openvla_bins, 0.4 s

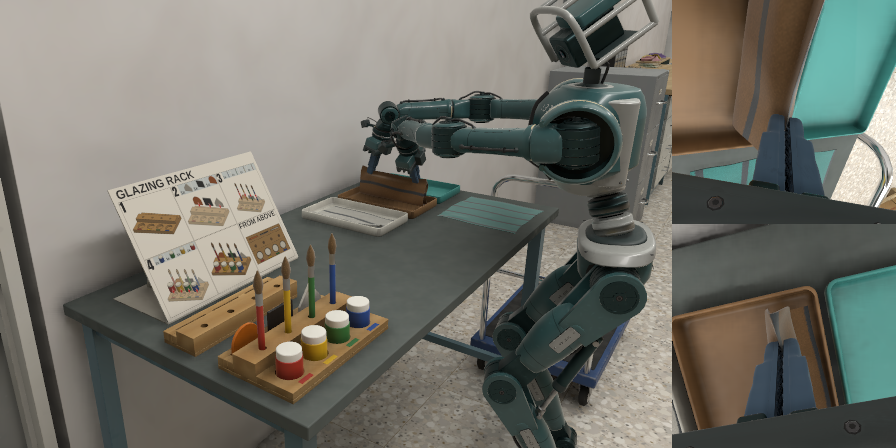R 120 -184 1987, -23 84 50, 59 -28 76, 2. L 257 -147 1884, 27 66 70, 51 -71 48, 2. Base. Camera 614, -1 -94 -35

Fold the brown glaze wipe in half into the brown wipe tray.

121 143 125 128 129 126 0 121 143 124 122 127 132 0 128 128 128
